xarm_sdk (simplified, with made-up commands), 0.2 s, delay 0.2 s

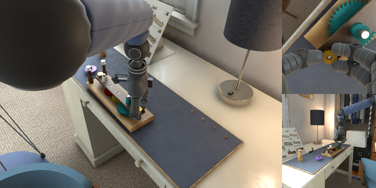R 666 -392 77, 0 0 -100, 59 81 0, 12, tips 0 -21 158, 15 13 160, -15 15 160. Base. Camera 402 -949 701, 33 67 -66, 89 -45 -1
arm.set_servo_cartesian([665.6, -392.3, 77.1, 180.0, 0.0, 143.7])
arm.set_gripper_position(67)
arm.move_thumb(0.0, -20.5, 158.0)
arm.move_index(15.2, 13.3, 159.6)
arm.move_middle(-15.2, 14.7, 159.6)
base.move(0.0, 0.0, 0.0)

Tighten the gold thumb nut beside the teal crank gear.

arm.set_servo_cartesian([664.7, -392.4, 77.5, 180.0, -0.2, 126.6])
arm.set_gripper_position(0)
arm.move_thumb(0.0, -6.0, 150.8)
arm.move_index(15.2, 1.5, 153.2)
arm.move_middle(-15.2, 2.7, 153.4)
